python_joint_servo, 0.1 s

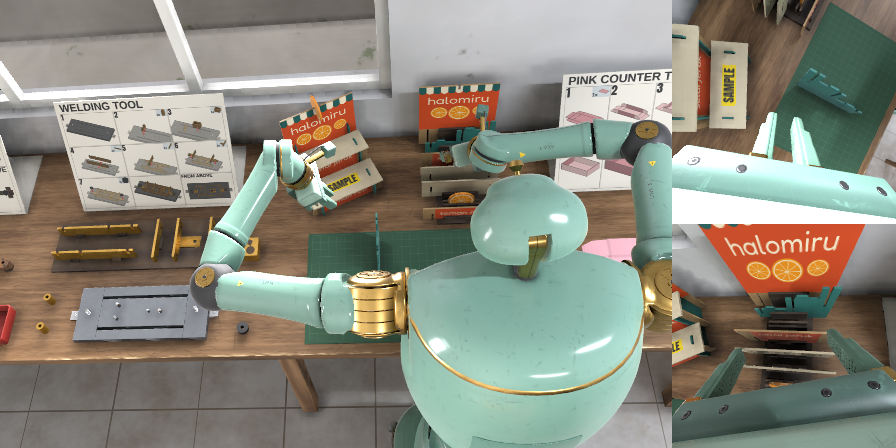R joints 100 12 -104 97 -153 81 60, 560 29 161, 61 14 -78, 24 -97 2, 107. L joints 46 78 -35 112 -109 96 -76, 426 350 182, 11 -40 -91, -97 -25 0, 20. Torso joints 312. Base. Camera -429 197 1507, 51 9 -86, 1 -100 -10
right.servo_j([1.742, 0.203, -1.816, 1.700, -2.675, 1.417, 1.056])
right.gripper.move(0.107)
left.servo_j([0.797, 1.368, -0.603, 1.959, -1.895, 1.671, -1.331])
left.gripper.move(0.020)
torso.move(0.312)
base.move(0.000, 0.000, 0.000)

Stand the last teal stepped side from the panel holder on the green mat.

right.servo_j([1.779, 0.191, -1.878, 1.636, -2.658, 1.416, 1.174])
left.servo_j([0.797, 1.367, -0.603, 1.957, -1.895, 1.672, -1.332])
